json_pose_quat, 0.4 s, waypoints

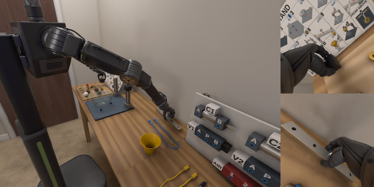R 589 -439 7, 0 0 -100, 93 -37 0, 27, tips 13 19 105, 20 59 106, 5 58 106, -8 34 55, -18 33 50. L 588 389 74, 1 0 -100, -96 27 -1, 37, tips 13 -12 104, 21 -62 105, 6 -62 105, -8 -35 47, -19 -35 43. Base. Camera -139 -853 590, 65 62 -44, 69 -72 2
{"right": {"position": [0.589, -0.439, 0.007], "rotation": [0.002, 0.829, 0.560, 0.000], "gripper": 0.027, "thumb": [0.013, 0.019, 0.105], "index": [0.020, 0.059, 0.106], "middle": [0.005, 0.058, 0.106], "ring": [-0.008, 0.034, 0.055], "little": [-0.018, 0.033, 0.050]}, "left": {"position": [0.588, 0.389, 0.074], "rotation": [0.003, -0.604, 0.797, -0.001], "gripper": 0.037, "thumb": [0.013, -0.012, 0.104], "index": [0.021, -0.062, 0.105], "middle": [0.006, -0.062, 0.105], "ring": [-0.008, -0.035, 0.047], "little": [-0.019, -0.035, 0.043]}, "base": [0.000, 0.000, 0.000]}

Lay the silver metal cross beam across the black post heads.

{"right": {"position": [0.589, -0.439, 0.006], "rotation": [0.001, 0.829, 0.560, 0.000], "gripper": 0.010, "thumb": [0.015, 0.041, 0.098], "index": [0.019, 0.048, 0.103], "middle": [0.005, 0.047, 0.101], "ring": [-0.008, 0.034, 0.053], "little": [-0.017, 0.033, 0.048]}, "left": {"position": [0.611, 0.290, 0.133], "rotation": [-0.003, -0.608, 0.794, 0.002], "gripper": 0.022, "thumb": [0.015, -0.033, 0.100], "index": [0.019, -0.051, 0.103], "middle": [0.005, -0.052, 0.102], "little": [-0.018, -0.035, 0.043]}}
